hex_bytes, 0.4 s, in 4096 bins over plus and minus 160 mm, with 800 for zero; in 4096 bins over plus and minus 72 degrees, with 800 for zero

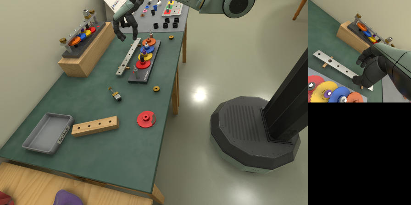R -184 378 722, -3 100 1, -97 -3 25, 41, tips 19 26 148, 31 86 150, 8 86 150, -13 48 80. Base. Camera 1310, -12 78 61, 99 15 0

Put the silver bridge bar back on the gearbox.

8818C099F805800807A31800800800800800800800800800800800800800800800
